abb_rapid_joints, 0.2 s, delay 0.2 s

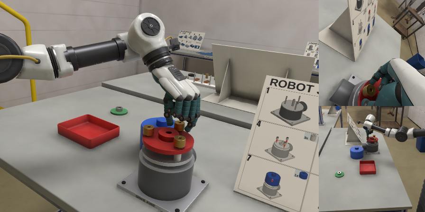R joints 67 29 35 -20 -84 63, 565 -620 151, 1 1 -100, 3 -100 -1, 19, tips 15 23 124, 15 70 125, 6 43 74, -9 41 66, -21 39 60. Torso joints 335. Base. Camera 79 -900 387, 77 54 -33, 60 -80 8
MoveAbsJ [66.6,28.9,34.9,-19.9,-84.5,62.7], vmax, fine, tool0;
g_MoveTo 18.7;
Set_thumb [14.6,23.2,124.5];
Set_index [15.3,70.2,125.4];
Set_middle [6.2,43.5,74.2];
Set_ring [-9.5,40.6,66.3];
Set_little [-21.3,39.4,59.9];
Set_torso [335.2];
Set_base [0.0,0.0,0.0];

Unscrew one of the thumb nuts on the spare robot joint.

MoveAbsJ [66.9,28.8,34.4,-20.0,-84.4,62.9], vmax, fine, tool0;
g_MoveTo 11.4;
Set_thumb [15.6,28.2,124.4];
Set_index [15.3,65.2,125.4];
Set_middle [5.8,43.6,73.8];
Set_ring [-9.5,40.6,66.5];
Set_little [-21.2,39.4,59.9];
